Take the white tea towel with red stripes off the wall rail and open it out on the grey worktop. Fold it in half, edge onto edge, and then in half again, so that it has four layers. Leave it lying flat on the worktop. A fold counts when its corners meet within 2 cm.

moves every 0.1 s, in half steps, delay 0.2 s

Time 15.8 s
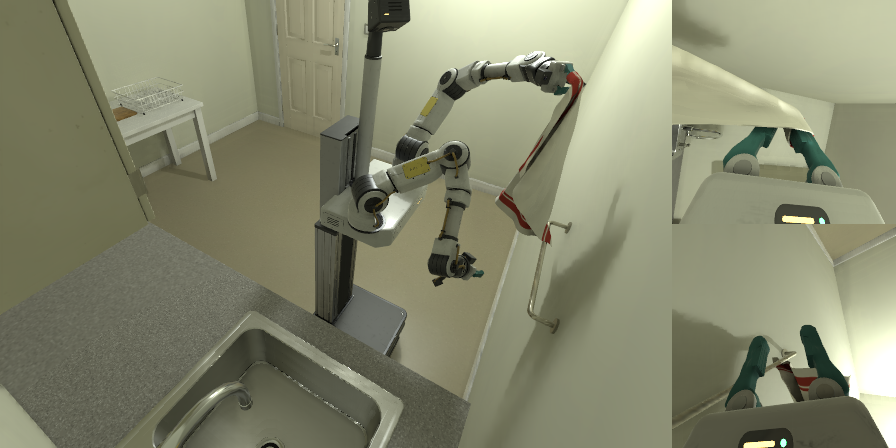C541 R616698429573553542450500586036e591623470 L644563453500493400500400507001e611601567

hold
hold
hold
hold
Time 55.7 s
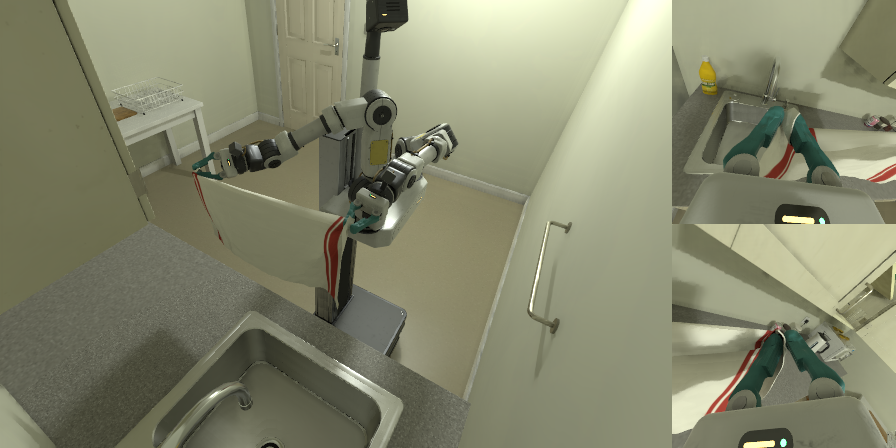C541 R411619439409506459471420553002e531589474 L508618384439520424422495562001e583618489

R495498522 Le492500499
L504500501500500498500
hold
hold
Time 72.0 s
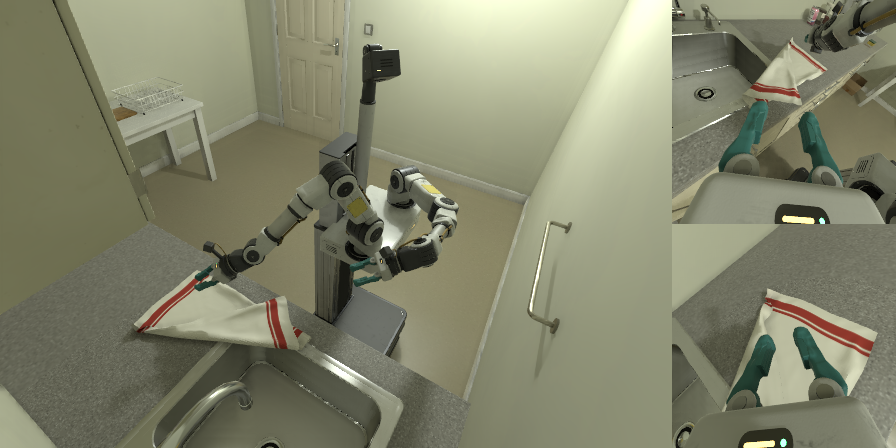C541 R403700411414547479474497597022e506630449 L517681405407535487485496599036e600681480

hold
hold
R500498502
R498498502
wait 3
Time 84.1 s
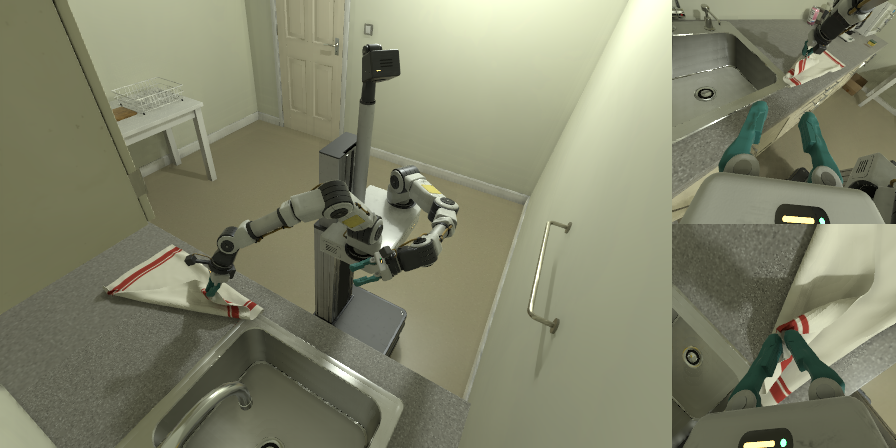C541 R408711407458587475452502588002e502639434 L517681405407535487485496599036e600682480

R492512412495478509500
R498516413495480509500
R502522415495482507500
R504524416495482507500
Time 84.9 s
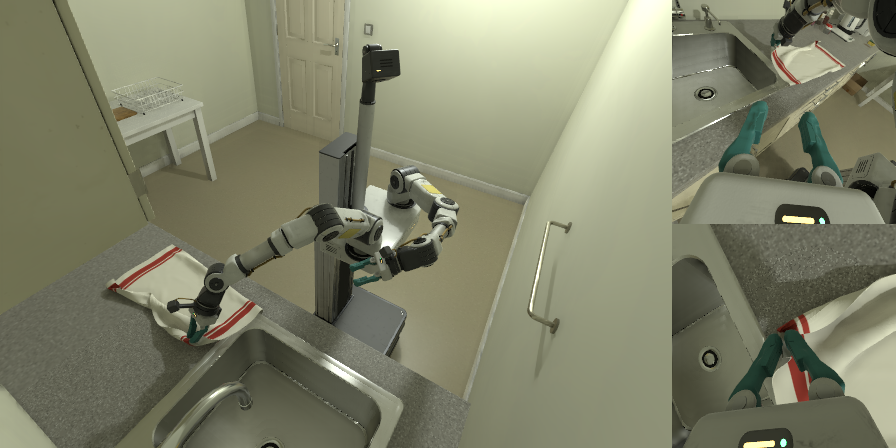C541 R406719371459581458429501571002e495653424 L517681405407535487485496599036e600682480

R508524457495492503500
R505512478
R503502494
hold
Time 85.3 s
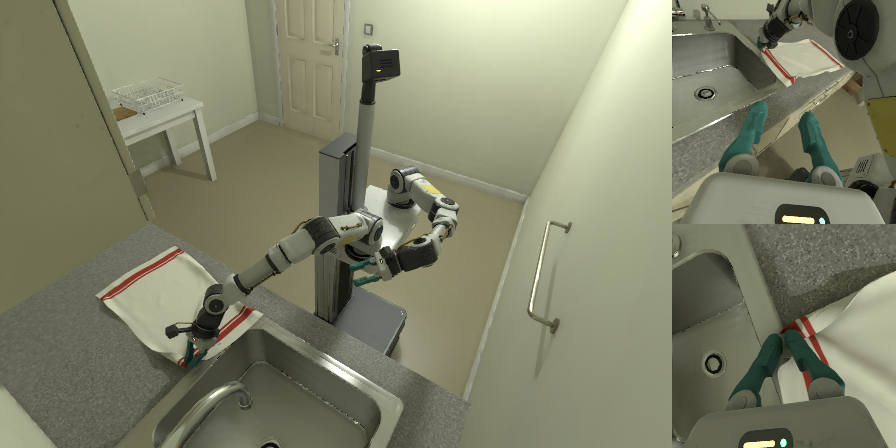C541 R408725360461579453424500565002e493659421 L517681405407535487485496599036e600682480

hold
hold
hold
hold
hold
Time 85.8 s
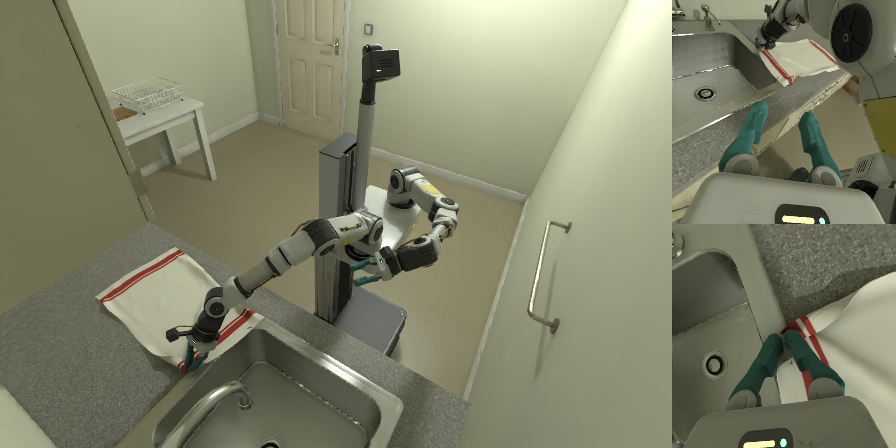C541 R408725360461579453424501565002e493659421 L517681405407535487485496599036e600682480

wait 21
R493498493497500504528
R486500482493502505500
R478502471491504509500
R474500466488504511500
R478500471489504509500
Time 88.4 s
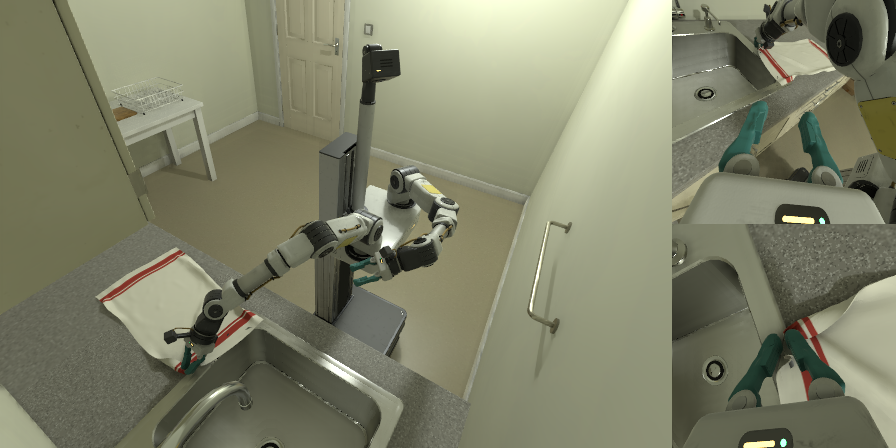C541 R405726356457576451425500566024e492663421 L517681405407535487485496599036e600682480

R485494480491502507500
R491476491493504507500
R494452499493504509500
R499430510491506509500
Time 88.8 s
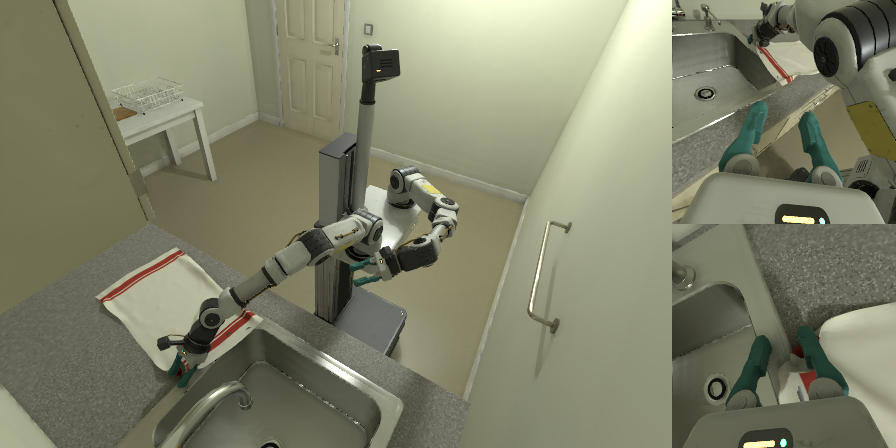C541 R401725351452571448426500567030e490667420 L517681405407535487485496599036e600682480

R503420523489506509500
R510426546491508509500
R517442567495510507500
R522454578497512504500
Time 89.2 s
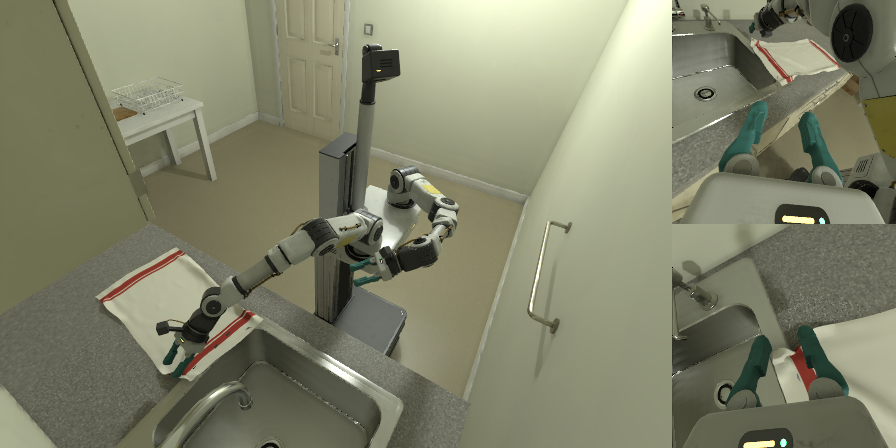C541 R401710355446564445429500571030e494655424 L517681405407535487485496599036e600682480

R523458582497512504500
R523458582497510504500
R523460582498510502500e524444562
R521460582498510502500e526450562
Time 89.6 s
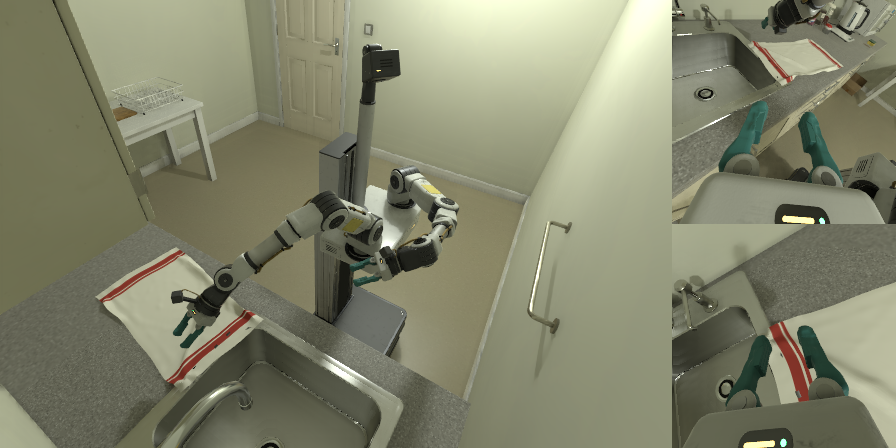C541 R406701371439560448435500576030e501640434 L517681405407535487485496599036e600682480

R521460582498510502500e529458556
R517468567498508502500e528470544
R513476550498506502500e520480529
R506488527
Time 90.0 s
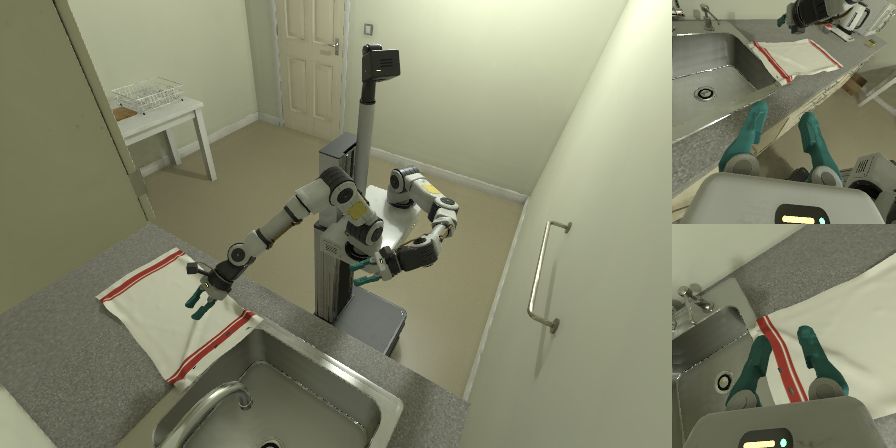C541 R410693386435558451440500580030e506631447 L517681405407535487485496599036e600682480

R502496512500502500500
hold
hold
hold
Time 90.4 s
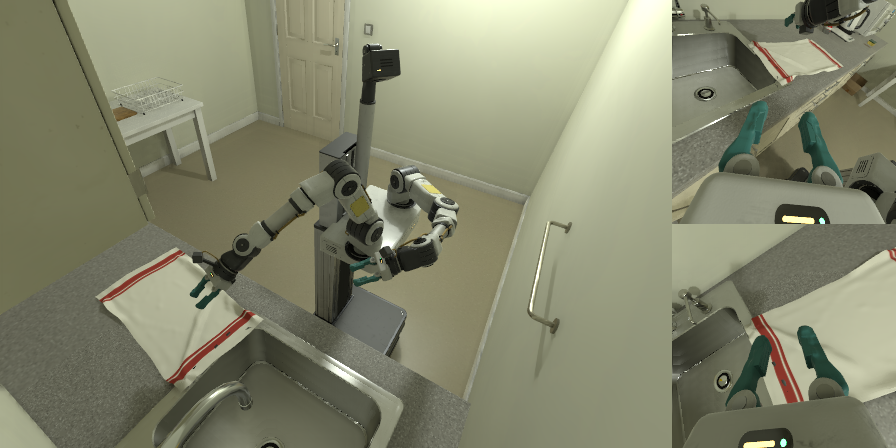C541 R411692389434557452441500581030e508629449 L517681405407535487485496599036e600682480

R487504524500506498500
R469510548501512496500
R454518572501518496500
R446522585501522496500
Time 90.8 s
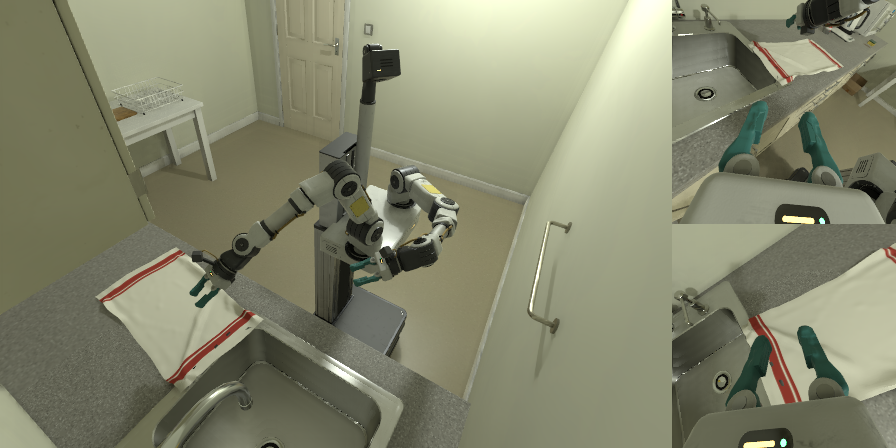C541 R408693393433558455445501583030e507630448 L517681405407535487485496599036e600681480

R441524593503524494500
R438522594503526494500
R441522593503526494500
R440522595501526494500
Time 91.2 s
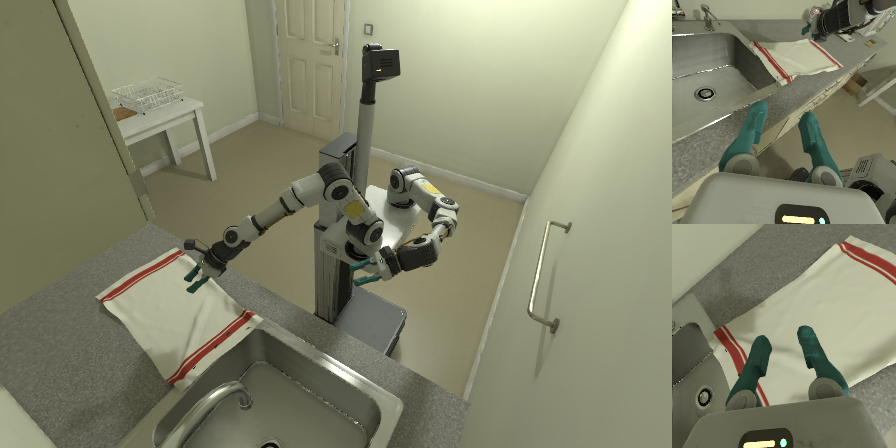C541 R396698411429562467459502591030e502633447 L517681405407535487485496599036e600681480

R441522593501524494500
R440522595503524496500
R443522593503524496500
R442522595503526496500
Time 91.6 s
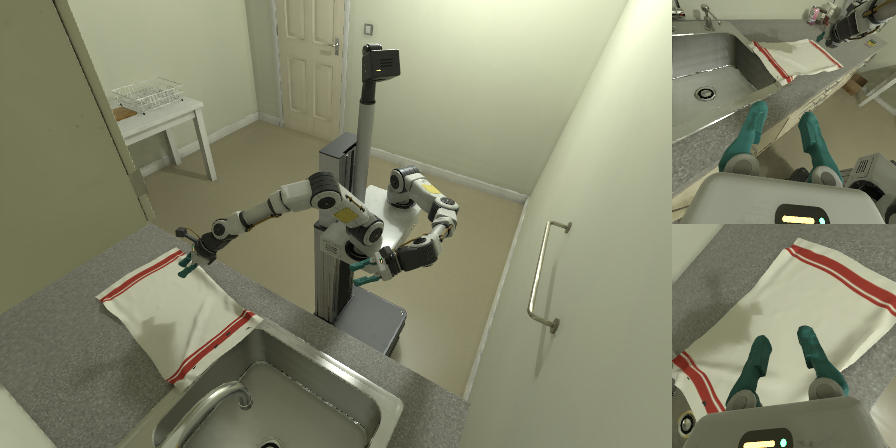C541 R383703430427565480475502597030e494639445 L517681405407535487485496599036e600681480

R440522595503526494500
R441522593503526494500
R443524591501524496500
R444530587500522498500
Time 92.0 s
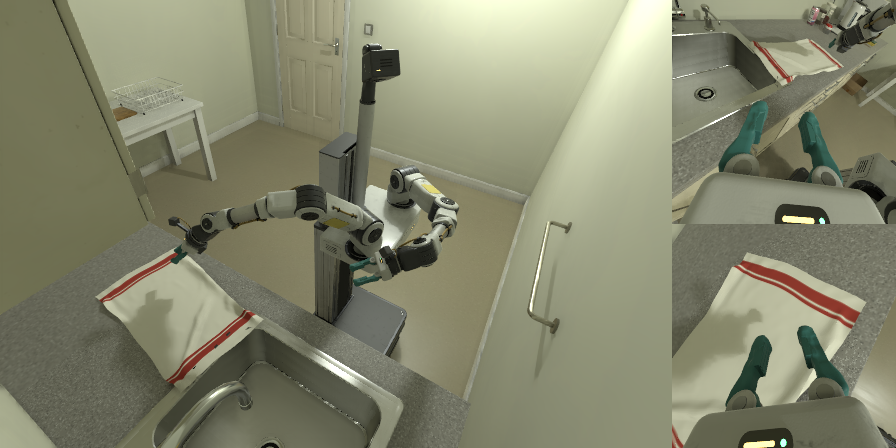C541 R371708449427569494493501600030e483649443 L517681405407535487485496599036e600681480

R445546577500514498500e442582522
R449560564502508500500e446588529
R459558547e457576532
R471544532500500502500e474556531
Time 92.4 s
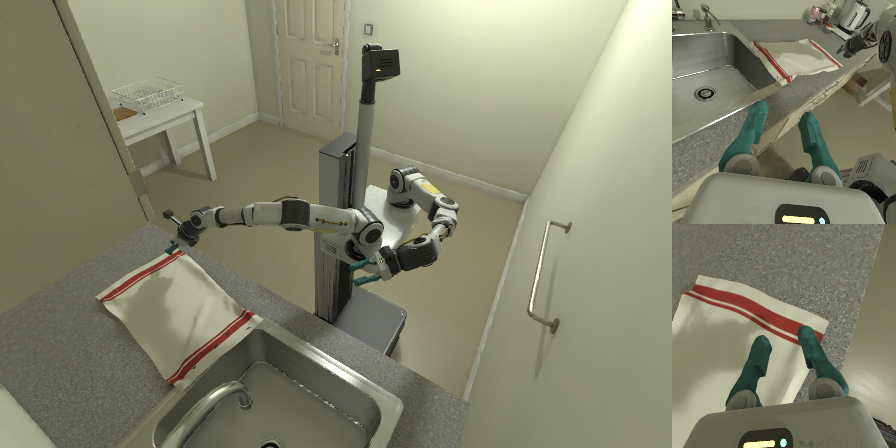C541 R359717465429570502504500600030e471665448 L517681405407535487485497599036e600681480

R488522516
hold
R502498498
hold
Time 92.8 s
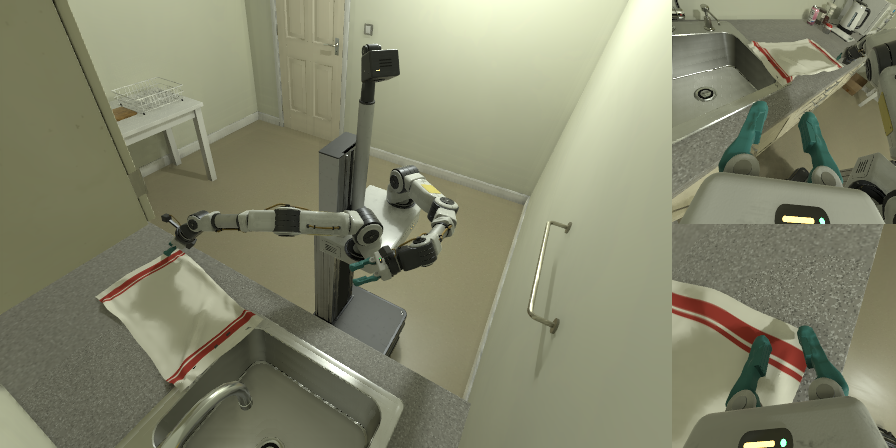C541 R355724469429570503504500600030e468672452 L517681405407535487485497599036e600682480

hold
R504498501
R504502503
R506506503
R506510503
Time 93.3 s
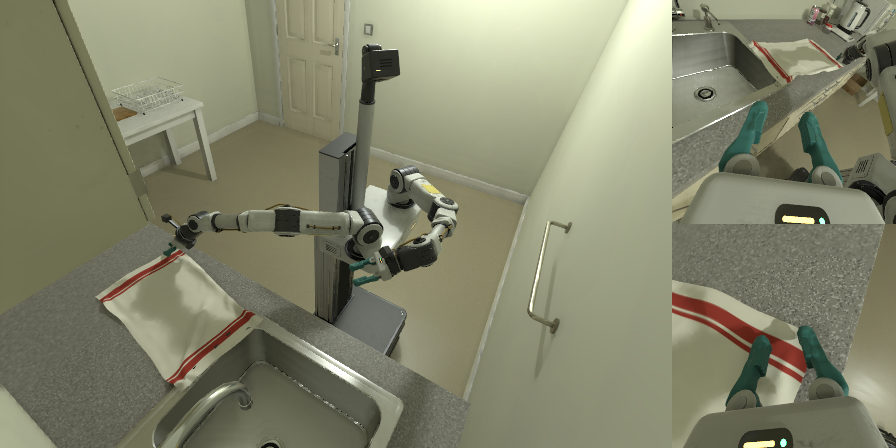C541 R355724469428570502504500600030e468672452 L517681405407535487485496599036e600682480

R506510503
R506510503
R504508503
R504508501
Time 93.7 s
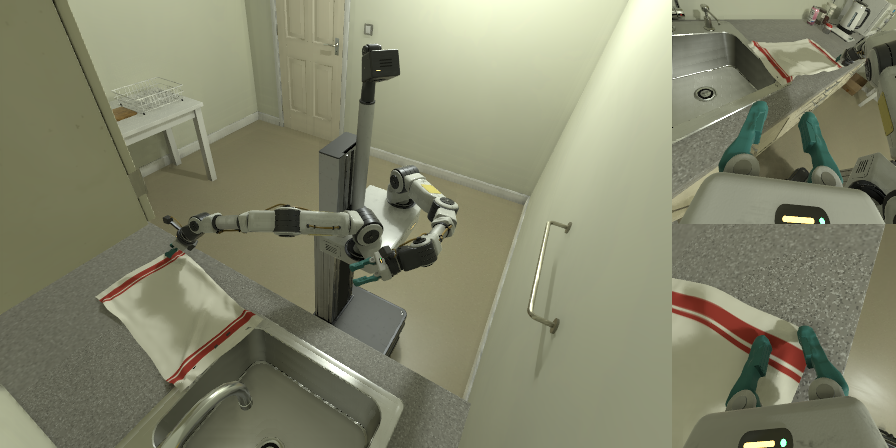C541 R355726469428570502504500600030e468673452 L517681405407535487485496599036e600682480

R504508501
R504510501
R504512503
R502498500
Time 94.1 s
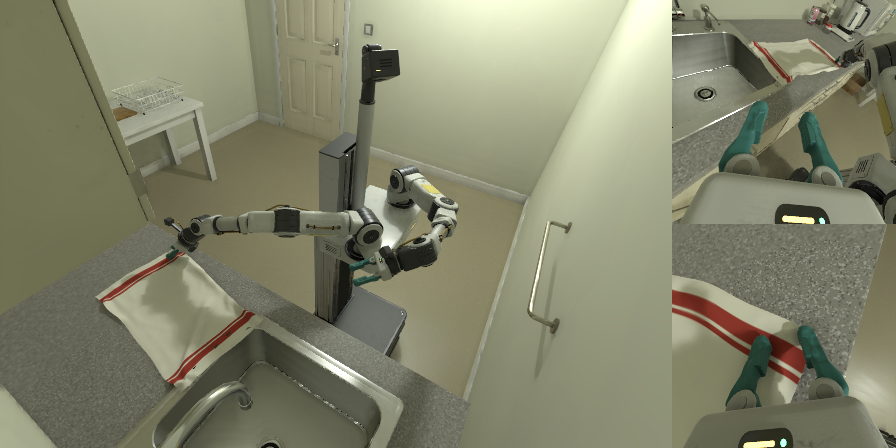C541 R355728469428570502504500600030e467673452 L517681405407535487485496599036e600682480

hold
R502498500
hold
hold
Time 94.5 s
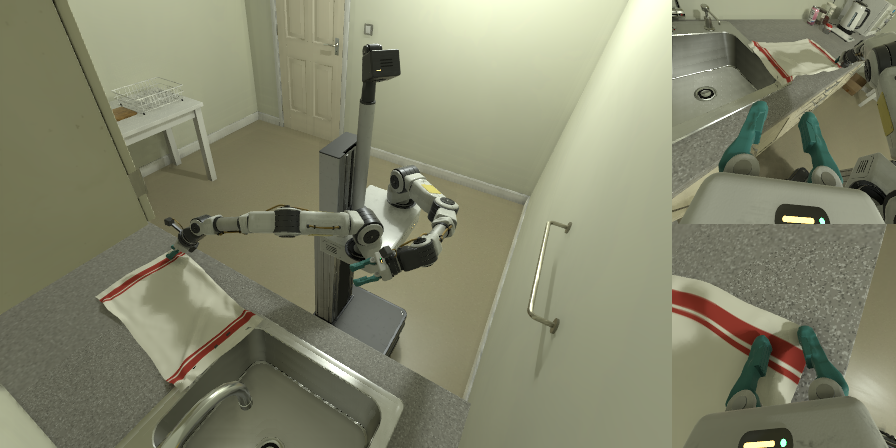C541 R355728469428570503504500600030e467673452 L517681405407535487485496599036e600682480

hold
R502500502500500500470
hold
hold
hold
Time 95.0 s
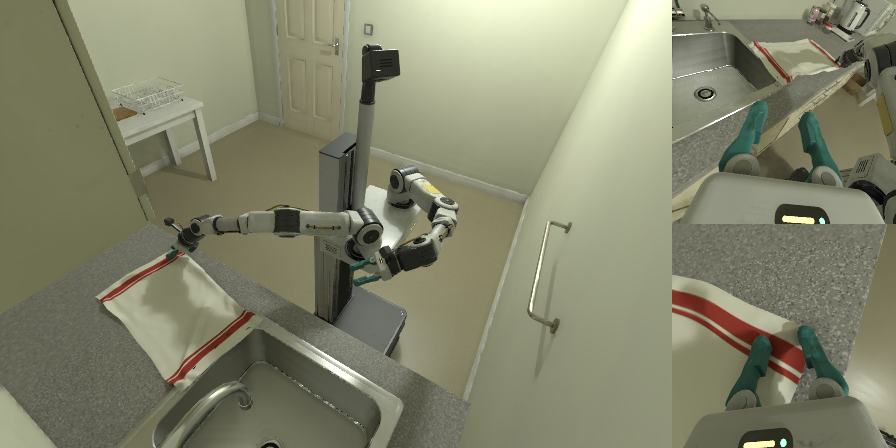C541 R355728469428570503504500600030e467673452 L517681405407535487485496599036e600682480

hold
hold
R504498501
hold
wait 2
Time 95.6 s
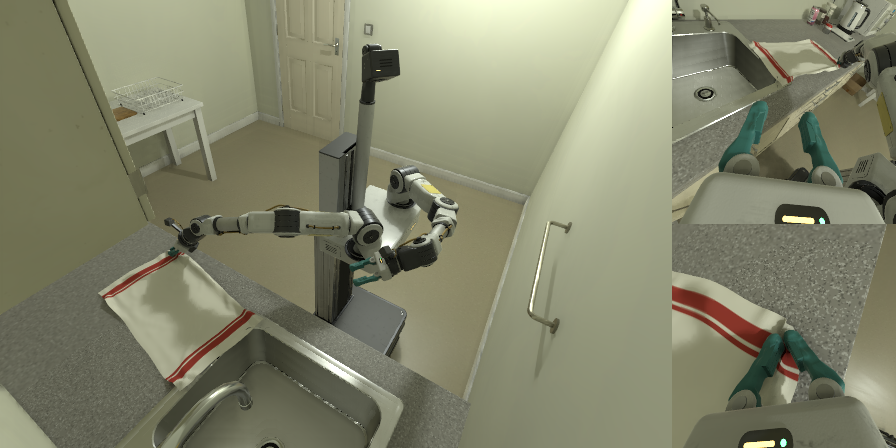C541 R355729470428570503504500600002e467673452 L517681405407535487485496599036e600682480

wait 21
R501490478499498504500
R501482452499496508500
R500472425500492512500
R502468413500490512500
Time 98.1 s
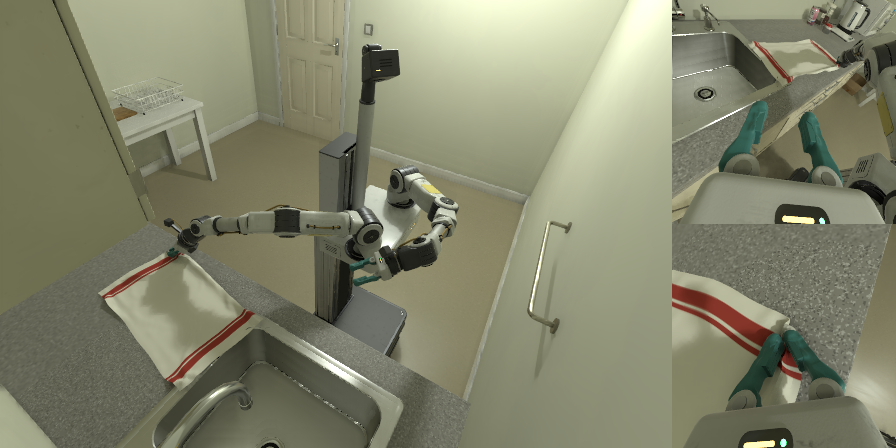C541 R355727465427568501502500600002e468672450 L517681405407535487485497599036e600682480

R503466406500490512500
R505470402499488510500
R509476402499488508500
R514478401499486506500
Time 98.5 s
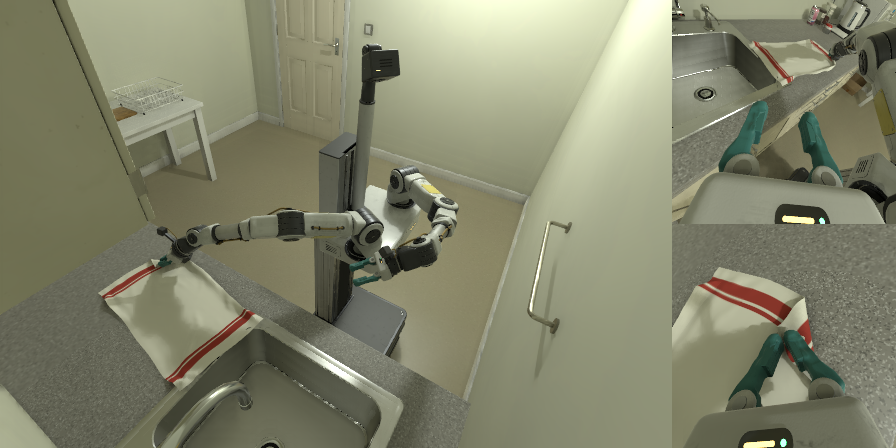C541 R355721446422562496495500600002e472669443 L517681405407535487485496599036e600682480

R516480401499486504500
R517482403500486502500
R521484404500484502500
R527484405500484500500
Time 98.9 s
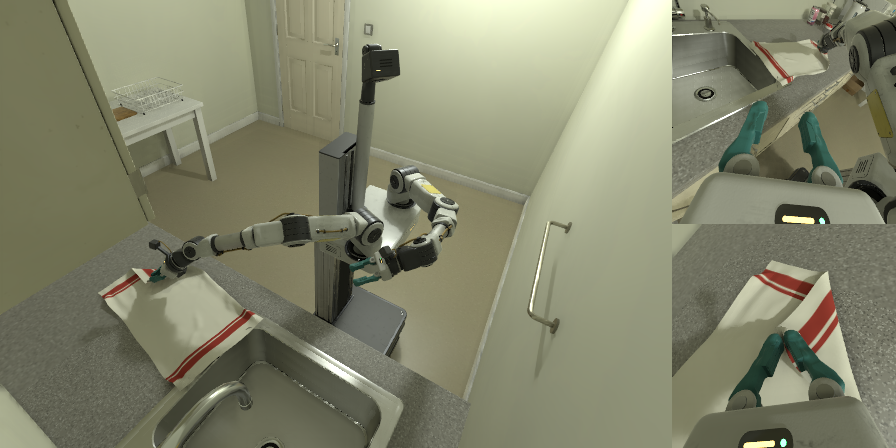C541 R358718426421560488485500599002e476669436 L517681405407535487485496599036e600682480

R537486408500482498500
R548492414501482494500
R558494415501480490500
R564494420504480488500
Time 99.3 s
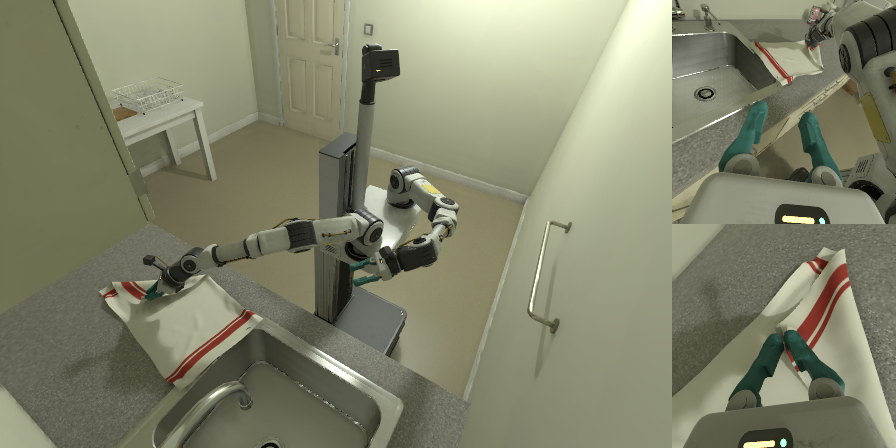C541 R365716407423561479473500596002e480667430 L517681405407535487485496599036e600682480

R576498436506478485500
R587502453509478481500
R598504465511478477500
R601506472511478475500
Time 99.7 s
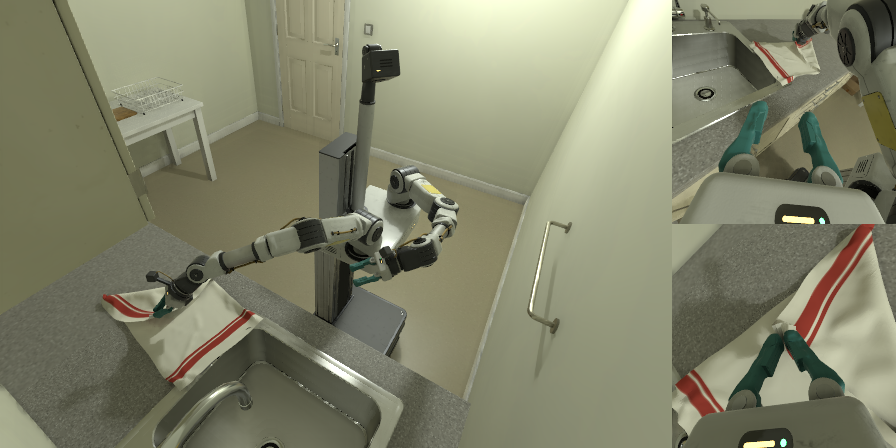C541 R379716393434569471460500591002e488660426 L517681405407535487485496599036e600682480

R601510486511480475500
R603512502513482476500
R601514516515484478500
R602516522515484478500
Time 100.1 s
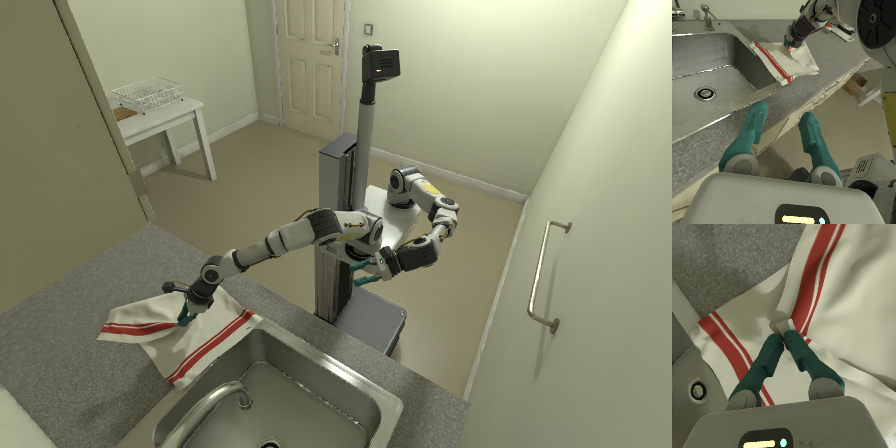C541 R400718389449580469447500585002e498650425 L517681405407535487485496599036e600682480

R599518526513484480500
R599518528513484480500
R597518532513486482500
R592518537512488484500
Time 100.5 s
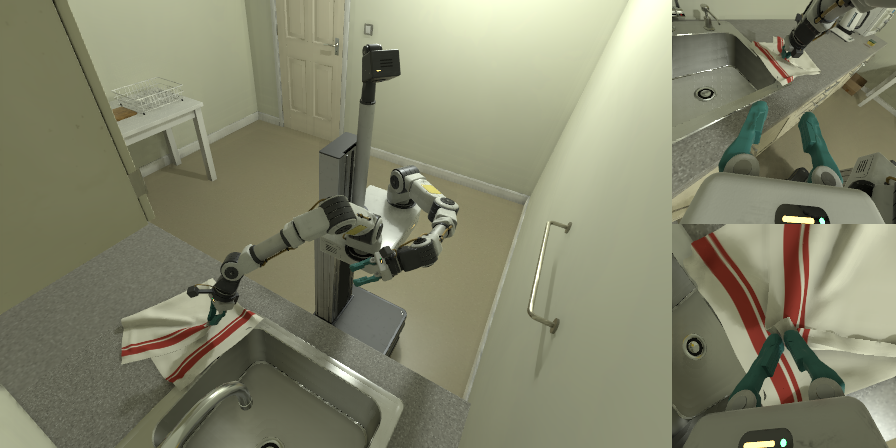C541 R420721393464589471438500578002e507641428 L517681405407535487485496599036e600682480

R576516535512490488500
R557512528510492489500
R530506516
hold
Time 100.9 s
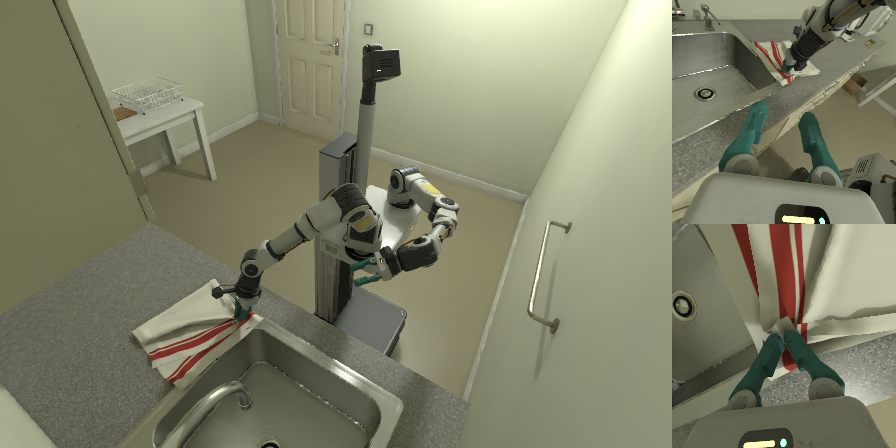C541 R436725399474593476432500573002e514636431 L517681405407535487485496599036e600682480

hold
hold
hold
hold
hold
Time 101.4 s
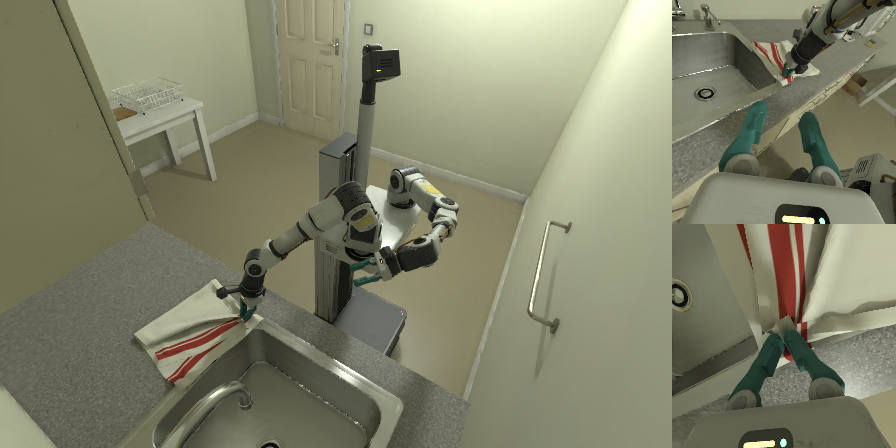C541 R437725400475594477432500573002e514635432 L517681405407535487485496599036e600682480

hold
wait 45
R505498493493496507500
R508500483486490514500
R511498477481488518500
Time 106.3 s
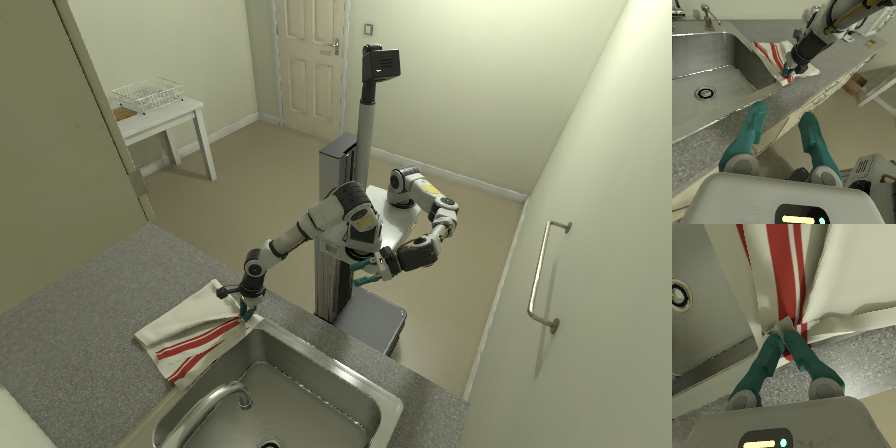C541 R437725400475594476432500573002e515635432 L517681405407535487485496599036e600682480

R511498481484488516500
R508498489488492511500
hold
hold
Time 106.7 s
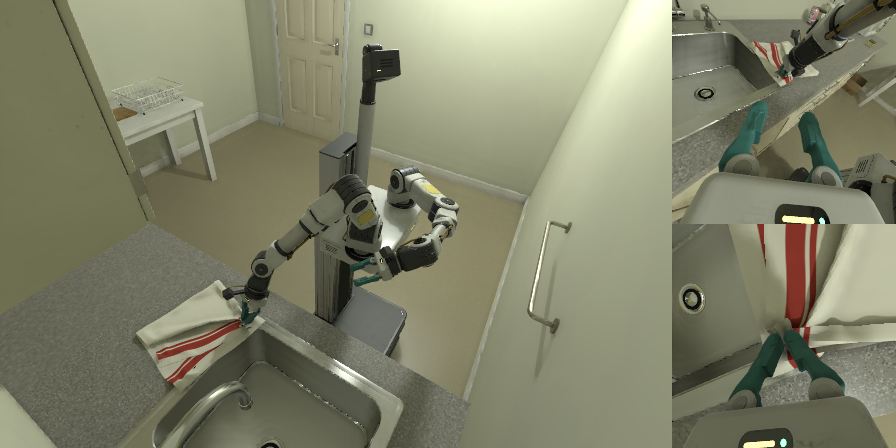C541 R439725395467587464426500568002e514632438 L517681405407535487485496599036e600682480

hold
R502498502500500500529
R511498508503500496500
R520498515507500493500
R529500524511500491500
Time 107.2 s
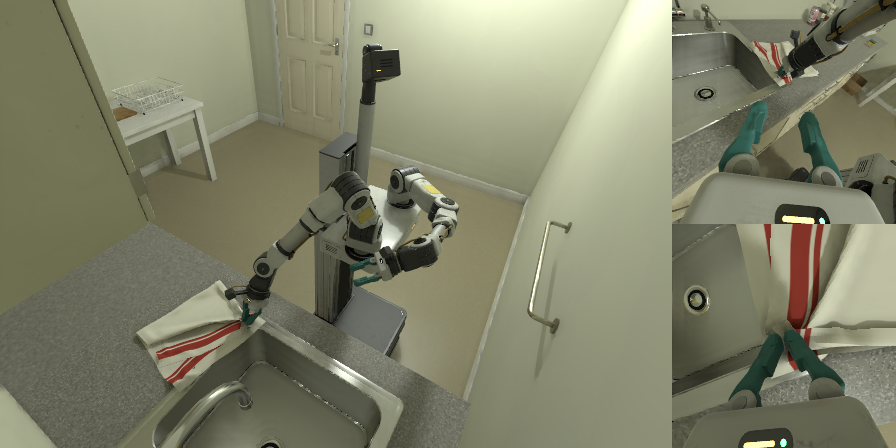C541 R439725395467587463426500567002e514632438 L517681405407535487485496599036e600682480

R535502527512500489500
R533502527512500489500
R524496519509500493500
R511476510502502498500
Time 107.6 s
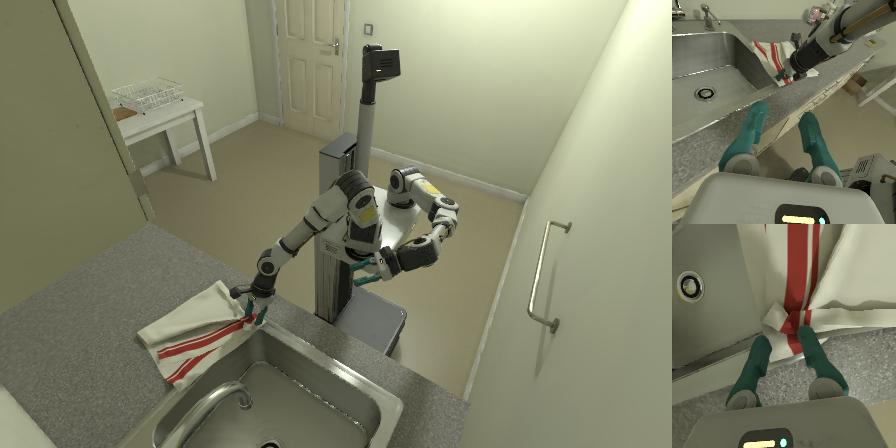C541 R445726399472591469426500567031e518630439 L517681405407535487485496599036e600682480

R498450502493504505500
R479428491488506511500
R462424483486508514500
R436446467486510514500
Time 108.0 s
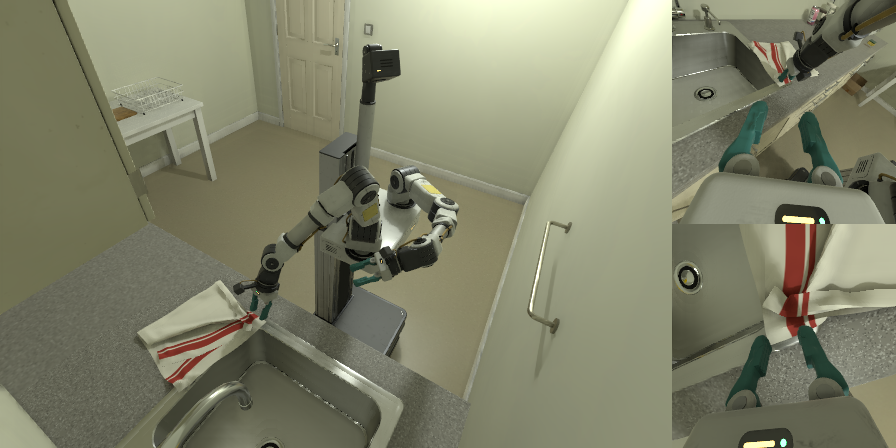C541 R446719401471591469427500568031e521628444 L517681405407535487485496599036e600682480

R416474454488510514500
R406492447488510512500
R406496447488510512500
R406494449488512514500
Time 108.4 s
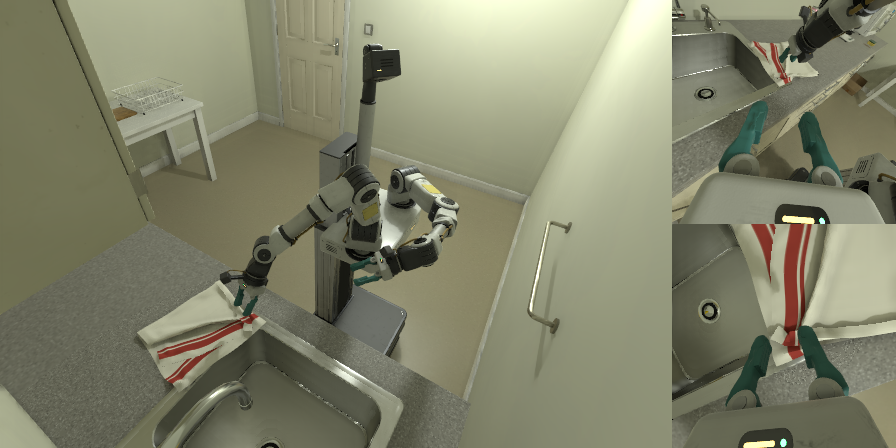C541 R433710393461585464431499573031e517632437 L517681405407535487485496599036e600682480

R406494449488512514500
R408494449486510514500
R408498449488510514500
R410508449490508513500
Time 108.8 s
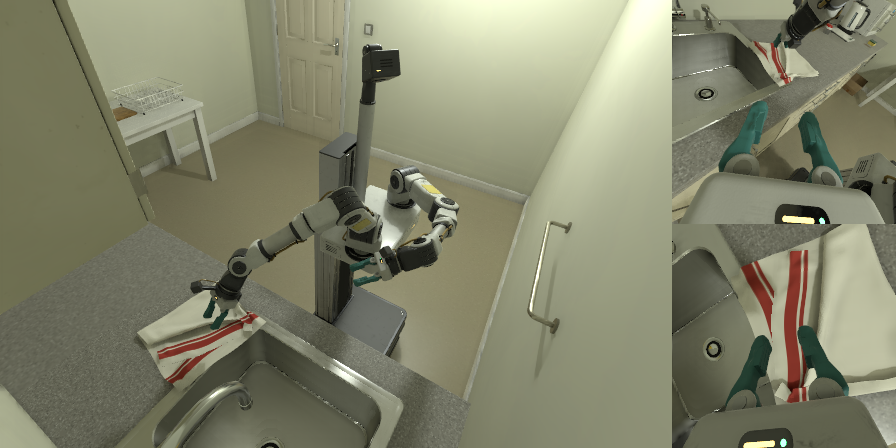C541 R413709382451578461437499578031e507643427 L517681405407535487485496599036e600682480

R416522452493506509500
R433528462
R451526473
R476516487
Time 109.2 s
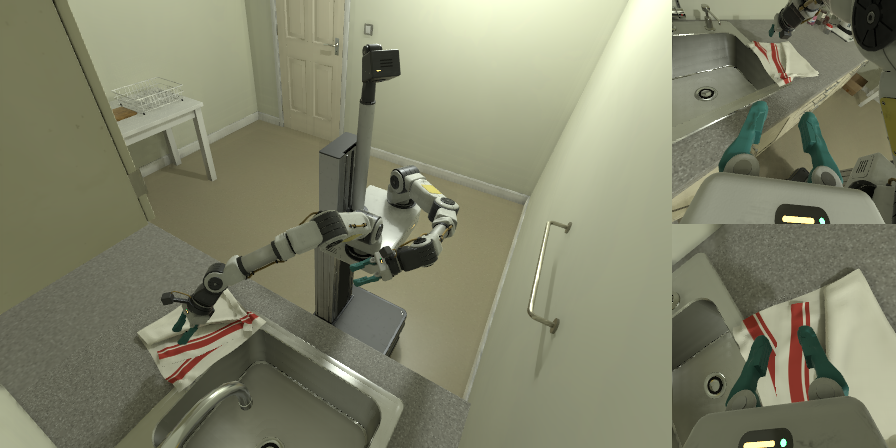C541 R396712372444573460442500581031e495659421 L517681405407535487485496599036e600682480

R492506497
hold
hold
hold
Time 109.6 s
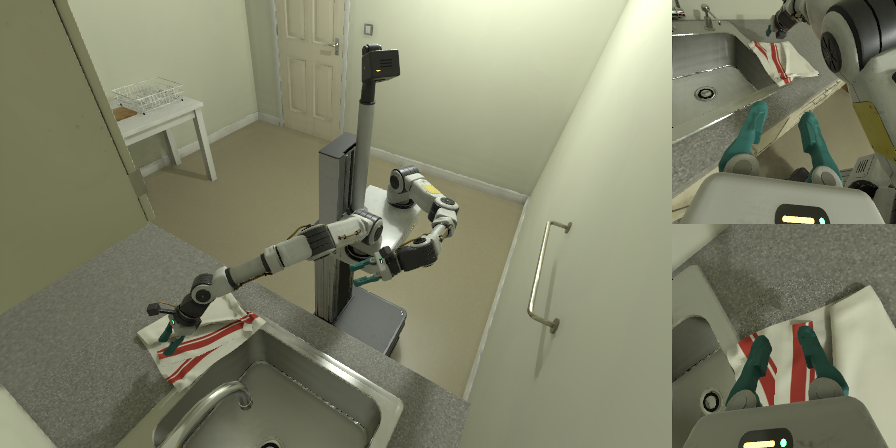C541 R391715369444572460442500581031e491663421 L517681405407535487485496599036e600682480

R488512502501508496508
R475524503503514494500
R465532505505520493500
R467530504505520493500e458596510
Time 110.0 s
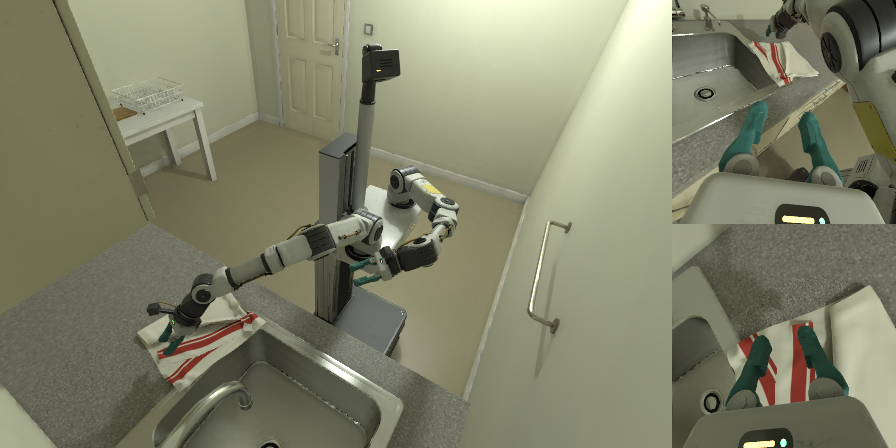C541 R389717369444573462444501583031e489668420 L517681405407535487485496599036e600682480

R486536502e473574504
R503540494e490542501
R504526501e498518498
R504516503
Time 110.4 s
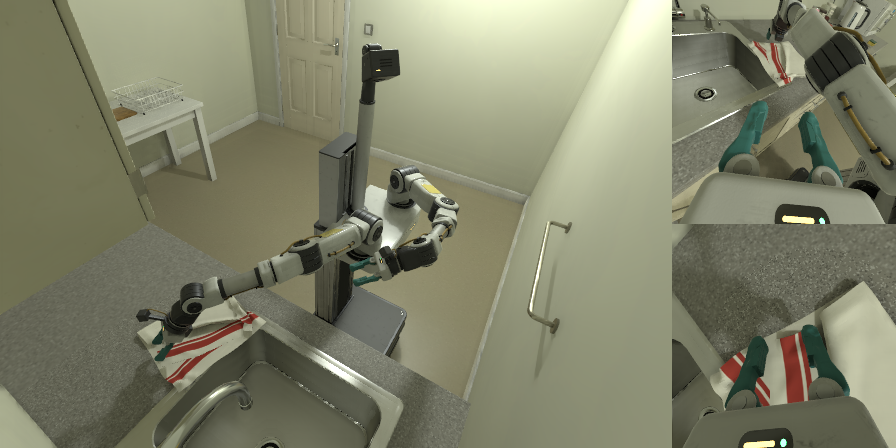C541 R384724369443577470453500588039e483681421 L517681405407535487485496599036e600682480

R503508505500500500500
hold
hold
hold
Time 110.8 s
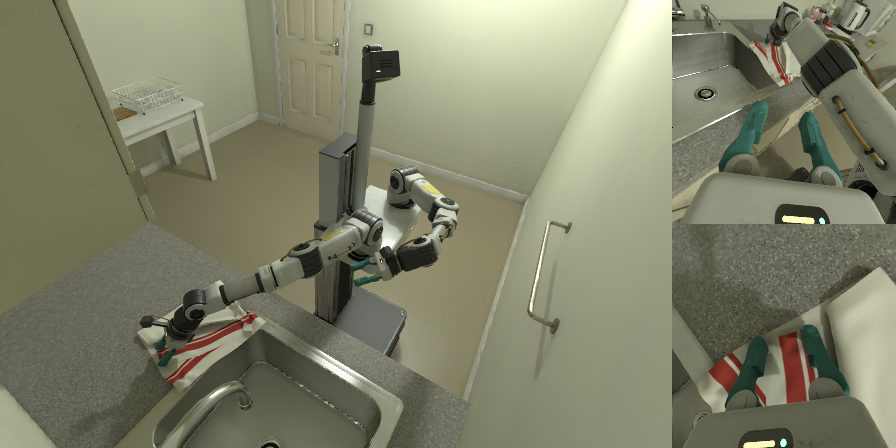C541 R384728369443577470453500588039e484682421 L517681405407535487485496599036e600682480

hold
hold
hold
hold
hold
R504498503500500500461
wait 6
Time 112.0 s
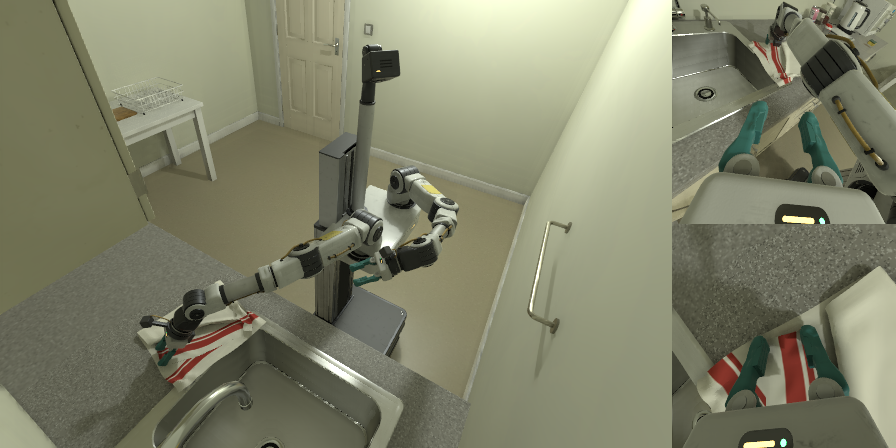C541 R384728369443577470453500588015e484682421 L517681405407535487485496599036e600682480

hold
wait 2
R505488505500500500533
R505480507500498502500
R507482507497490504500
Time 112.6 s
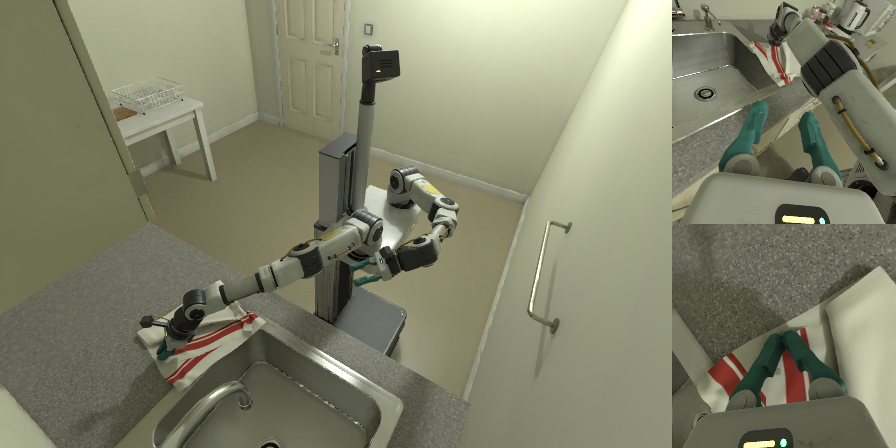C541 R384727369443577470453500588000e484682421 L517681405407535487485496599036e600682480

R507492507495484505500
R505500507497486506500
R503506505
hold
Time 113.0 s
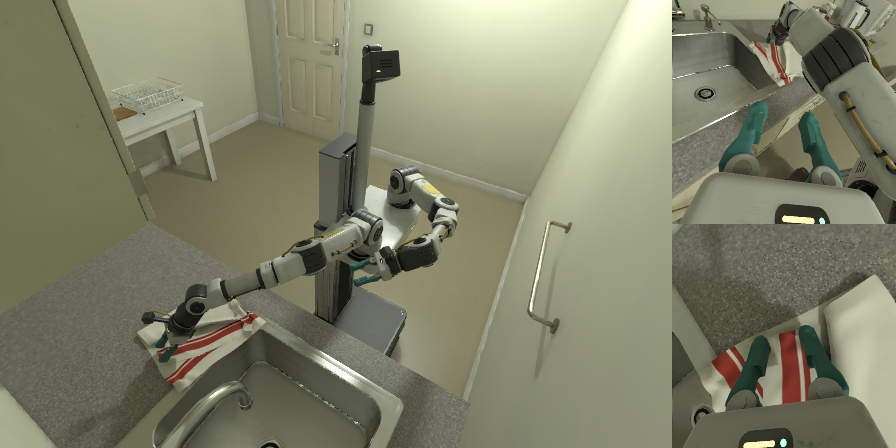C541 R385725370444574464446500584033e486677419 L517681405407535487485496599036e600682480

hold
hold
hold
R502502502
R502508502
